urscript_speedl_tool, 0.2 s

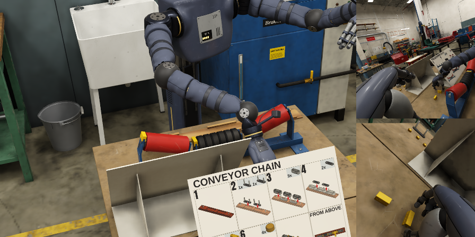R 217 1046 1274, 0 100 0, 39 0 -92, 30, tips 15 16 124, 15 78 125, 7 43 74, -10 40 66, -22 40 59. L 523 743 1606, -56 78 -29, 28 50 82, 96, tips 15 12 123, 21 -106 124, 4 -106 125, -13 -107 122, -28 -104 102. Camera 1079, -4 53 85, 100 7 0

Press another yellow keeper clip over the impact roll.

speedl(in_tool([-0.002, 0.001, 0.044, 0.00, 0.00, 0.00]), a=5) # right
rq_move(174) # right
set_thumb([0.000, 0.000, 0.000]) # right
set_index([0.000, 0.000, 0.000]) # right
set_middle([0.000, 0.000, 0.000]) # right
set_ring([0.000, 0.000, 0.000]) # right
set_little([0.000, 0.000, 0.000]) # right
speedl(in_tool([0.000, 0.000, 0.000, 0.00, 0.00, 0.00]), a=5) # left
rq_move(0) # left
set_thumb([0.000, 0.000, 0.000]) # left
set_index([0.000, 0.000, 0.000]) # left
set_middle([0.000, 0.000, 0.000]) # left
set_ring([0.000, 0.000, 0.000]) # left
set_little([0.000, 0.000, 0.000]) # left
